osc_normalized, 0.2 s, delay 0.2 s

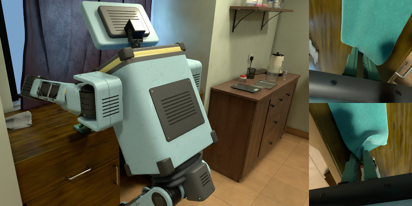R 435 -124 783, 67 1 -74, 74 0 67, 12. L 455 93 784, 66 14 -74, -74 0 -67, 12. Base. Camera -637 696 1399, 63 -69 -36, -72 -69 4

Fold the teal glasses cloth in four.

[-0.012, -0.006, 0.012, 0.000, 0.000, 0.000, 0.78, -0.018, 0.004, 0.013, 0.000, 0.000, 0.000, 0.78, 0.000, 0.000, 0.000]
